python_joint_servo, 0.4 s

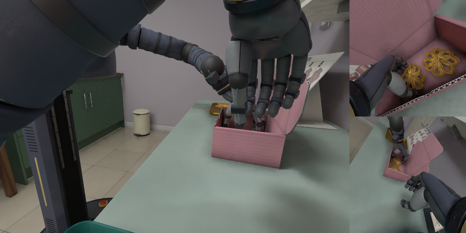R joints 39 35 -8 97 75 -98 -38, 540 -252 952, 4 8 -100, 43 90 9, 36, tips 15 21 124, 22 72 126, 4 72 125, -12 73 122, -28 75 109. L joints 75 26 -95 96 38 -67 77, 580 42 817, 1 0 -100, -99 11 -1, 71, tips 16 -3 125, 21 -89 125, 4 -89 125, -13 -84 122, -27 -86 109. Torso joints 655. Base. Camera 496 -507 1011, -22 94 -27, 97 24 1
right.servo_j([0.672, 0.619, -0.145, 1.688, 1.313, -1.702, -0.661])
right.gripper.move(0.036)
right.move_thumb(0.015, 0.021, 0.124)
right.move_index(0.022, 0.072, 0.126)
right.move_middle(0.004, 0.072, 0.125)
right.move_ring(-0.012, 0.073, 0.122)
right.move_little(-0.028, 0.075, 0.109)
left.servo_j([1.302, 0.453, -1.664, 1.674, 0.655, -1.172, 1.342])
left.gripper.move(0.071)
left.move_thumb(0.016, -0.003, 0.125)
left.move_index(0.021, -0.089, 0.125)
left.move_middle(0.004, -0.089, 0.125)
left.move_ring(-0.013, -0.084, 0.122)
left.move_little(-0.027, -0.086, 0.109)
torso.move(0.655)
base.move(0.000, 0.000, 0.000)

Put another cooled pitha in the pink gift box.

right.servo_j([0.673, 0.618, -0.145, 1.687, 1.313, -1.702, -0.661])
right.move_thumb(0.015, 0.021, 0.125)
right.move_index(0.021, 0.072, 0.126)
left.servo_j([1.302, 0.456, -1.662, 1.677, 0.656, -1.174, 1.340])
left.gripper.move(0.077)
left.move_thumb(0.016, 0.001, 0.125)
left.move_index(0.021, -0.092, 0.125)
left.move_middle(0.004, -0.092, 0.125)
left.move_ring(-0.013, -0.087, 0.122)
left.move_little(-0.027, -0.089, 0.109)
